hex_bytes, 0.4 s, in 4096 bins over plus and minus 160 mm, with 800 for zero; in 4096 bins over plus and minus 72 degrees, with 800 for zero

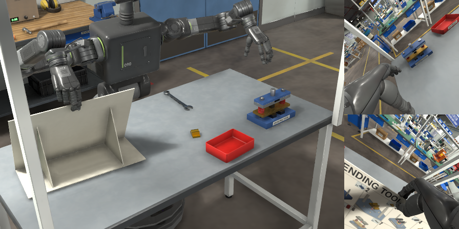R -337 652 1287, 0 100 1, 48 1 -88, 1, tips 15 35 124, 24 51 125, 6 51 124, -10 41 57, -22 41 52. L 339 732 1863, 0 100 0, -58 0 82, 96, tips 15 12 123, 21 -106 124, 4 -106 125, -13 -107 122, -28 -104 102. Base. Camera 909, -2 47 88, 100 4 0

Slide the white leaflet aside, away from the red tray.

6B48C080C800800800FFF8008008008008008008008008008048167F58008008008057FC800800800800000800800800800800800800800800800800800800800800800800800
